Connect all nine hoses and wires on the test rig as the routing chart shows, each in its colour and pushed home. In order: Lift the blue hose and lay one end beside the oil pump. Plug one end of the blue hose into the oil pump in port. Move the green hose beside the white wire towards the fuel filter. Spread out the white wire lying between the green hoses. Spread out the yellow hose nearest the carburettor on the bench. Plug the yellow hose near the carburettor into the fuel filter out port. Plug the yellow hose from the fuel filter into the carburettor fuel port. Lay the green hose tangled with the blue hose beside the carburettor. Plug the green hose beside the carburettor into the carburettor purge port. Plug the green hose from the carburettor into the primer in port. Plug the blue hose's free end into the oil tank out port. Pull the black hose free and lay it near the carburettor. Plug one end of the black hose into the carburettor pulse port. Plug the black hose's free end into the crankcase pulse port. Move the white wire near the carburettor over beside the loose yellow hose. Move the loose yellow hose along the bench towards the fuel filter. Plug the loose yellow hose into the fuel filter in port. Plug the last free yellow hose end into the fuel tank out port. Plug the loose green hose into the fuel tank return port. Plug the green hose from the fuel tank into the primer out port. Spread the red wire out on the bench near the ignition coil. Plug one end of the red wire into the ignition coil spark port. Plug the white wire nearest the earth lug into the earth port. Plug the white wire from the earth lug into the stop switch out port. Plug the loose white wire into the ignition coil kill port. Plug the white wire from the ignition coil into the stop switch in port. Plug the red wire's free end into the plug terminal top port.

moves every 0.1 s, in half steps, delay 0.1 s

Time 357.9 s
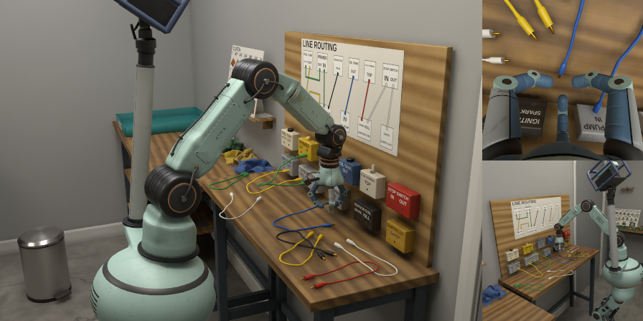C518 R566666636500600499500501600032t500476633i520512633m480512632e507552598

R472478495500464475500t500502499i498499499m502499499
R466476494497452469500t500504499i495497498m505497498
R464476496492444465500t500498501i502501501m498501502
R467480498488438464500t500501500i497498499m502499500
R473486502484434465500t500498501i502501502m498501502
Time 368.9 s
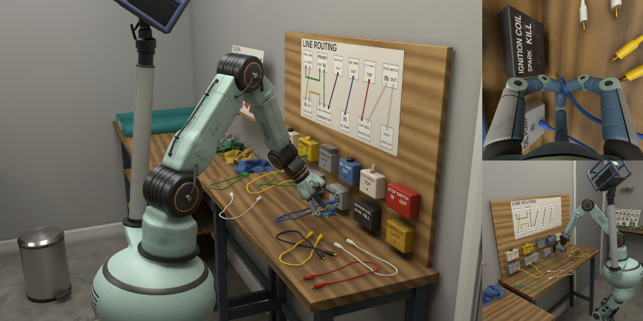C518 R569669633563576483427566520008t500490631i511507632m488504631e497550606

R500532500
R500530500
R500528500
R500526500i488493491
R500518500m516501490
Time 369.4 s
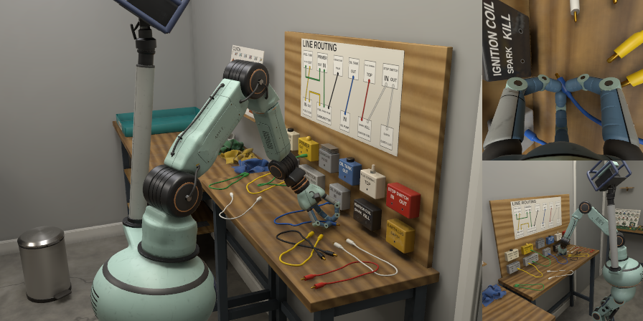C518 R569677633563575483427566519008t500489631i511507632m488504632e501555610

Ri488493490
Rt500502499
hold
Ri490495492m512499492
Rt500501500i496498497m505500497
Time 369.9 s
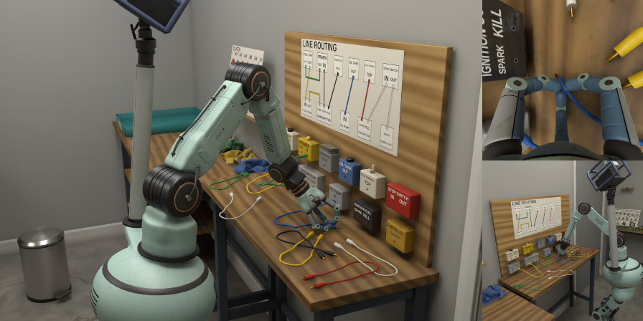C518 R569679633563576483427566519009t500489631i512506632m488504631e502556611

Rt500499500i501500500m499500500
Rt500497500i503502500m497502500
Rt500494500i504503500m495503500
R500500500t500492500i507505500m494505500
Rt500494501i507506501m496504501
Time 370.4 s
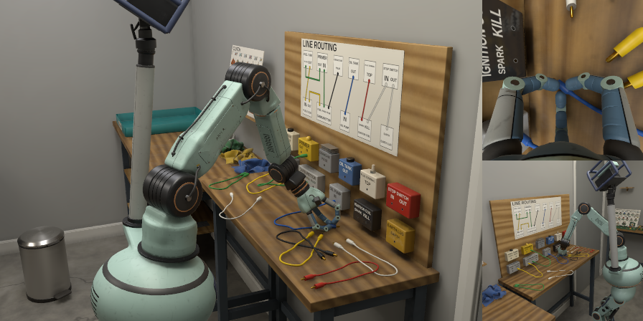C518 R569679633563576483427566519015t500485632i514506631m485506631e502556611

Rt500496501i507506502m498504501
R500500500i505506502
R500492500m500504501
R498480501i503505502
R488470505i500501501m500501500
